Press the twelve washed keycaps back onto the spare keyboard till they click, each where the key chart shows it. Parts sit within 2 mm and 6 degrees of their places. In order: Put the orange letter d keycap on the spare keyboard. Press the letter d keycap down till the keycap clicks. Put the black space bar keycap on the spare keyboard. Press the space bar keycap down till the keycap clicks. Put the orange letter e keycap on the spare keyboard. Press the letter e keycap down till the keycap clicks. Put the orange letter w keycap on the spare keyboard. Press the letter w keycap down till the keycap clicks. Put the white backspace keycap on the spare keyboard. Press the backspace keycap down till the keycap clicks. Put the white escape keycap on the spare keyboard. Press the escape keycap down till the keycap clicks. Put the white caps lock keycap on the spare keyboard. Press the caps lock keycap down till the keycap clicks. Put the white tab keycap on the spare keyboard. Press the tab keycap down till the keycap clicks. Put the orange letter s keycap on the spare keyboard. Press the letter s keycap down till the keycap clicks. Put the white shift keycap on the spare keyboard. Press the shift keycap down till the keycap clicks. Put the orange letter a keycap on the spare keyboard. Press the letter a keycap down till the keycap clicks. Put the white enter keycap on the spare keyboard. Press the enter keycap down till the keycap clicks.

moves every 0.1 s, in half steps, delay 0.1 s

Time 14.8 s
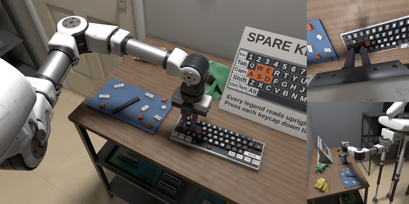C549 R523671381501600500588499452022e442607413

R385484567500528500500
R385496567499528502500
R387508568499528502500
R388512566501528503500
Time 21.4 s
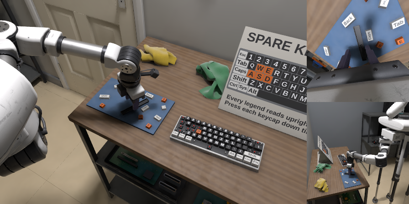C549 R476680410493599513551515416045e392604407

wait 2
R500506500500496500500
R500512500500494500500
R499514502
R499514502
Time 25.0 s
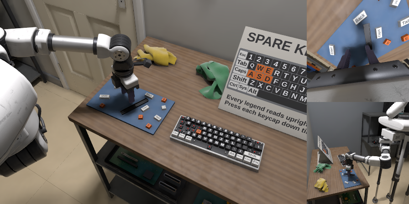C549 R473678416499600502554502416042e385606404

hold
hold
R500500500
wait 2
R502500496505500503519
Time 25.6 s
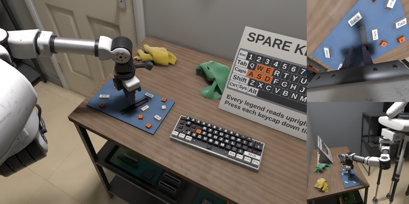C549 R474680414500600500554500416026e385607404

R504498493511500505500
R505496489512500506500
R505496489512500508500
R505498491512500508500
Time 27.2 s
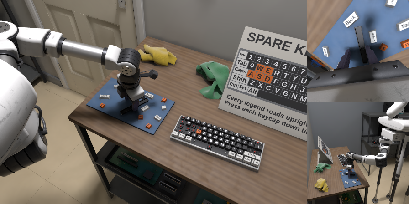C549 R475682412492599513554516417045e392604407

R495490506
R496492507
R497494505
R498498504
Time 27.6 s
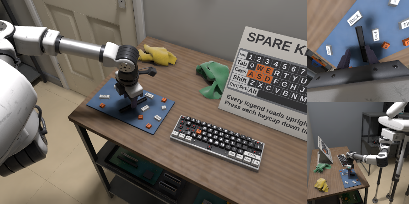C549 R474681413492599513554515417045e391603407

hold
hold
hold
hold
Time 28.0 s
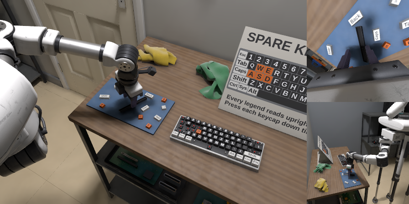C549 R474680414492599513554515417045e390603406

R497498505
R495496509
R493496510
R493498510
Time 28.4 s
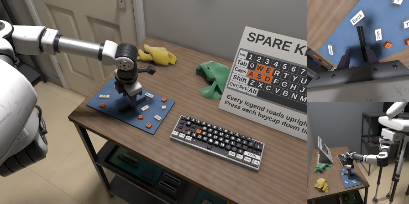C549 R473680415492599513554515417045e390602406

R491498509
R490500511
R489500512
R487502512
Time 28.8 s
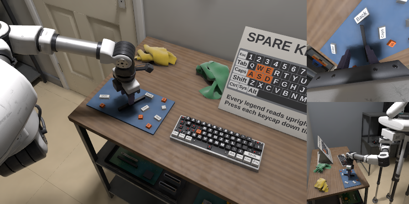C549 R471679417492599513554515417045e388602405

R487502512
R485504512
R485504512
R486504511
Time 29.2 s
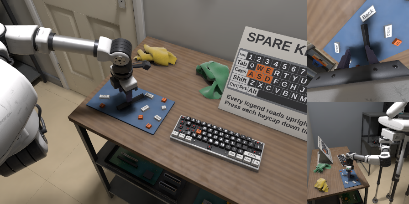C549 R469679420493599513554515417045e386601404

R490502511
R493500510
R495496509
R500490504498500499500
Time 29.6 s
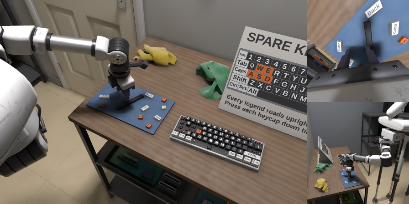C549 R467679422492599513554515417045e384601403

R509486496493500496500
R517488484486500493485
R523498472483500489500e496528500
R526510466483500489481
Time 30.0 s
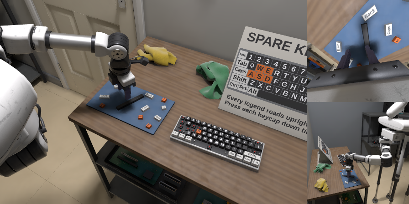C549 R469677420496600506554508416045e384602403

R520512474488500492500
R511508488
R503504495
hold
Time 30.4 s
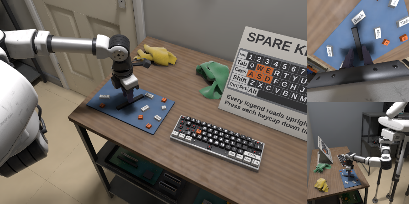C549 R473679416501600500554500416026e384607403

hold
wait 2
R503510499500500500496
R504518500500502500500
R504518500
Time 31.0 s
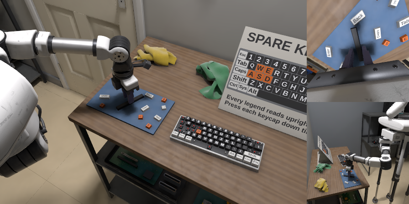C549 R473681415501600500554499416026e384607404

R502514501500500500490
R500510500500500500494
R500506500
hold
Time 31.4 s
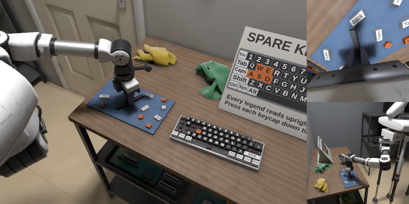C549 R473683415501600500554499416016e385609404

hold
R500500500500500500497
hold
hold
hold
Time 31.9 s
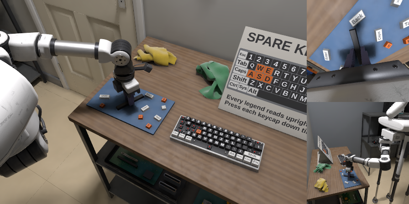C549 R473683415501600500554499416016e385609404

hold
hold
hold
R500488500
R503476499
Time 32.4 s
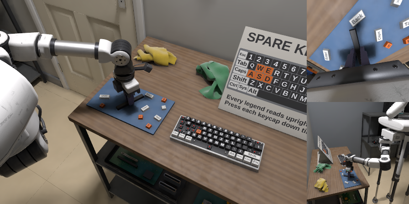C549 R473683415501600500554499416016e385609404

R515468488500508500500
R531464473500518500500
R557464455500528500500
R581468438499536502500
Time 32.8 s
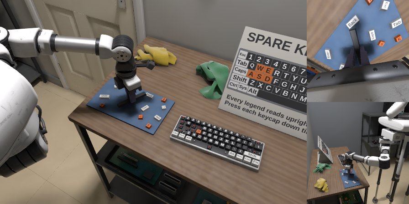C549 R477677413501600500548500412016e387606405

R593476426499540502500
R596482421500540500500
R599486420501540498500
R601490421500542500500
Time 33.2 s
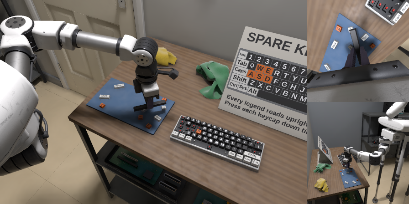C549 R496671398500600500522500402015e407603412

R601494421500542500500e624506507
R597496419498540499500e625512496
R597502419498540499500e623510488
R599508420500540500500e622512481
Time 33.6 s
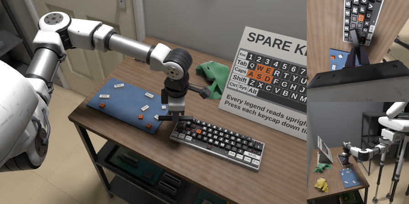C549 R517670381500600500491500400015e434603414

R592516425501538498500
R578522434499534497500
R554526456498526499500
R531526475500516500500
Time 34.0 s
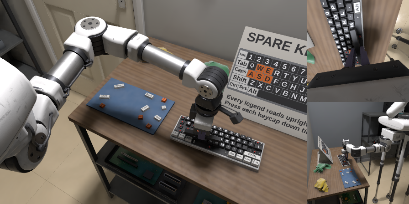C549 R537673365500600500464499407015e458606409

R513520488501508498500
R502514496
hold
hold
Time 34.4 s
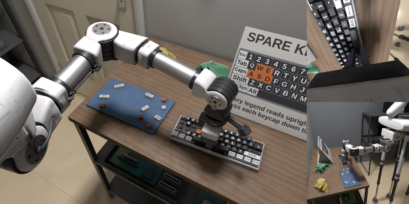C549 R541677362500600500457500410015e463609407

hold
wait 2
R501502498
R500504496
R500506496500502500500
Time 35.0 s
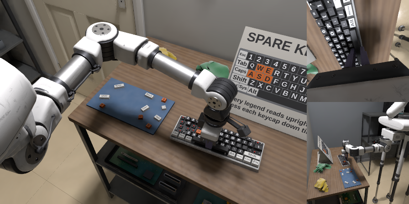C549 R541678362500600500457500410015e463609407

R501506498
R500504500
hold
hold
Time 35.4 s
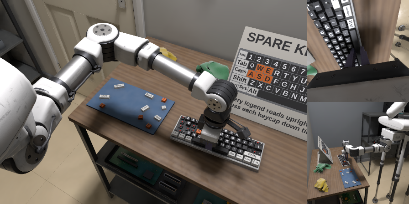C549 R541679361500600500456500410015e464609407

hold
hold
R500502500
R500502500500500500505
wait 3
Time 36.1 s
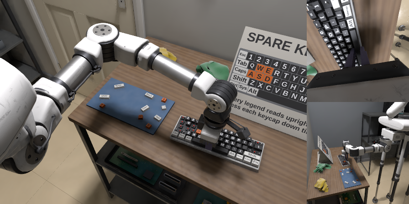C549 R541679361500600500456500410017e464609407

hold
R500494500
R500488500500500500480
hold
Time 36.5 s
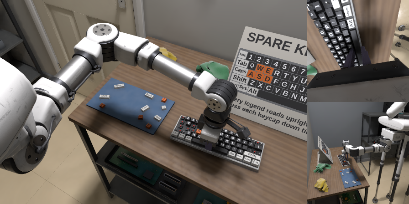C549 R541678361500600500456500410020e464609407

hold
hold
hold
hold
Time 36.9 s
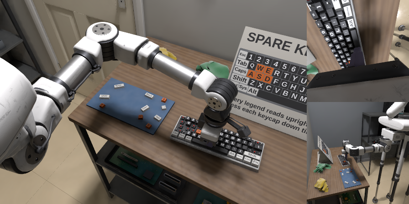C549 R541677361500600500456500410000e463609407

hold
R500504500
R500510500
R500514500
R501514498
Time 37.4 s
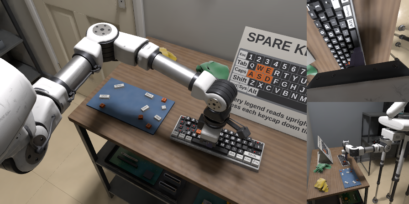C549 R541679361500600500456500410000e463609407

R501516498
R501518498
hold
R500518500
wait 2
R500502500
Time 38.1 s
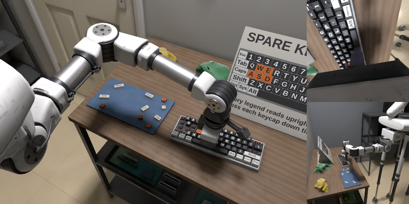C549 R541679361500600500456500410000e464610407

R497484501499500502522
R484466505499502502500
R466456514500504500500
R436462533502506501500
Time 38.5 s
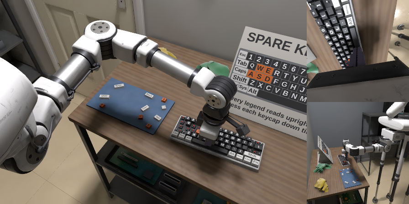C549 R539674362500600499455499411009e462608407

R410472549503508504500
R395484557502510505500
R391494559502510505500e380494524
R388506562502510505500
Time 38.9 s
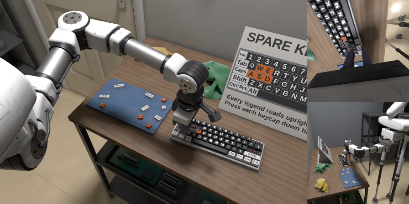C549 R520669372498600501450500414022e444602413

R387516559502510505500
R397526553503508504500
R413532543503508504500
R442534527501506503500
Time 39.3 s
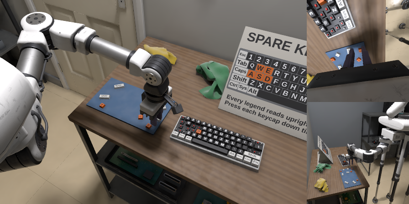C549 R497673384496600503444500417022e418602414

R469532513501504503500
R487524507
R496514503
hold
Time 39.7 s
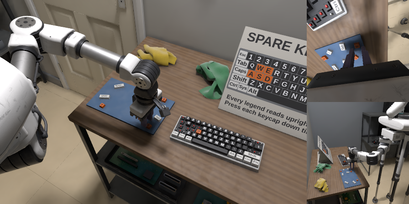C549 R490679386494600504442500419022e409604413

hold
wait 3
R501508503500502500500
R501514503
R500516500
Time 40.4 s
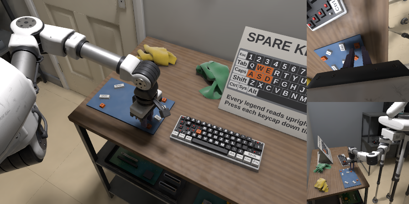C549 R490680386494600504441500419022e409605413

R500514500500500500496
R500510500
R500506500
R500504500500500500506
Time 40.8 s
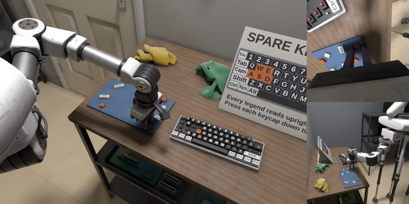C549 R490683387494600504441500419022e410606413

hold
hold
R500498500500500500490
hold
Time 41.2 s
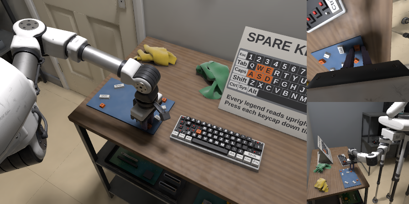C549 R490683387494600504441500419022e410606413

hold
hold
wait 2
R500490500
R502478501
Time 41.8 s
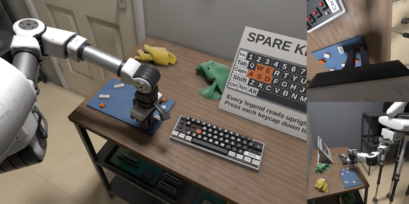C549 R490683387494600504441499419015e410606413

R513464497500498500500
R532456494500494500500e529488504
R567454487500490500500
R598458483500488500500
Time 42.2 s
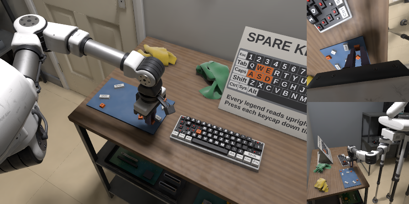C549 R495675386494600504444500417015e412604413

R619468482500486500500
R626484481500486500500
R619504482500488500500
R602522484501490498500
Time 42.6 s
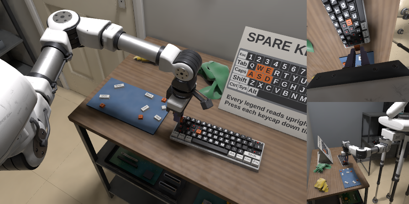C549 R521669382493600503452499412015e437602414

R568532490501492498500
R537534494501494498500
R513526500
R504516502
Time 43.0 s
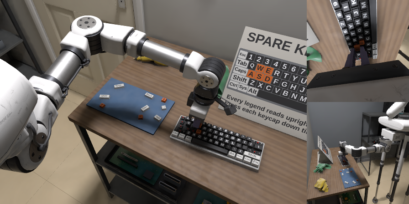C549 R533676380493600502457499410015e453605411

hold
hold
hold
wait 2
R502508501
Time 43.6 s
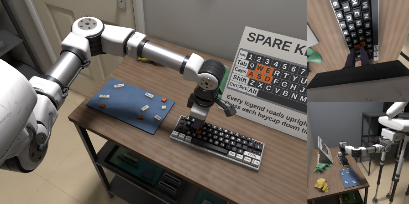C549 R534677381494600503457500410015e453606411

R504514502
hold
hold
R500500500
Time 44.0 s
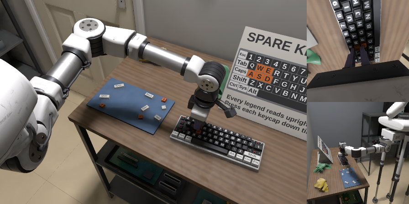C549 R534679381493600503457500410015e454607411

hold
hold
R500500500500500500515
R500500500500500500505
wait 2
R503498499497500496500
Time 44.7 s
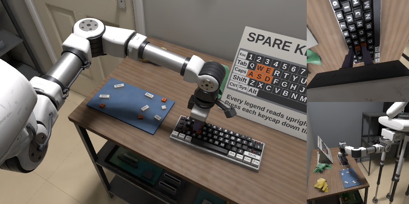C549 R534679381494600503457500410031e454607411

R507492495495500488500
R507490495495500488500
R504494497496500494500
hold
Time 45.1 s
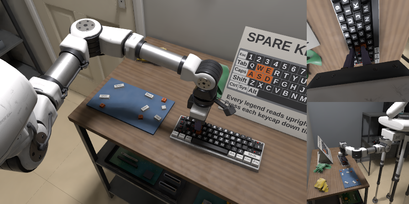C549 R535677380499600500457500410020e451608411

hold
hold
hold
R500500500500500500480
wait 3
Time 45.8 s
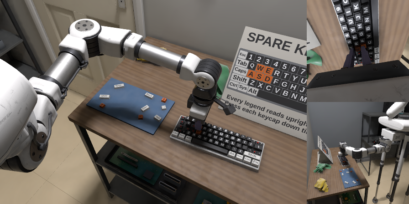C549 R535677380500600499457499410017e451608411

hold
hold
R500504500
R500510500
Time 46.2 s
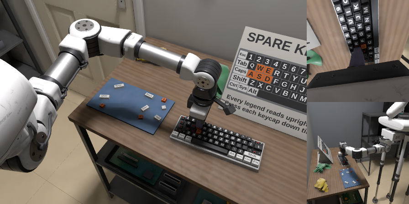C549 R535677380500600499457499410000e451608411

R500514500
R502514501
R502514501
R500518500
